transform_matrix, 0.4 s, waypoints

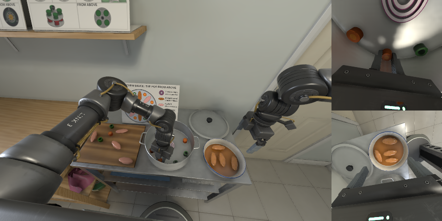R 439 -320 226, 0 0 -100, -100 2 0, 110. L 379 64 31, -22 9 -97, -37 -93 0, 25. Base. Camera 132 8 666, 71 7 -70, 10 -99 0
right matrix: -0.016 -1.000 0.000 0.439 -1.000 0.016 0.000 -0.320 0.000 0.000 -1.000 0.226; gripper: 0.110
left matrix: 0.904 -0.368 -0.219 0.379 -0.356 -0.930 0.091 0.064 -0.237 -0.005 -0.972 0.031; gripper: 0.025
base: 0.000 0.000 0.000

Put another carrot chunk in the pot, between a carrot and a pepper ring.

right matrix: -0.016 -1.000 0.001 0.439 -1.000 0.016 0.000 -0.320 0.000 -0.001 -1.000 0.226
left matrix: 0.904 -0.367 -0.217 0.380 -0.356 -0.930 0.091 0.064 -0.235 -0.005 -0.972 0.025; gripper: 0.040
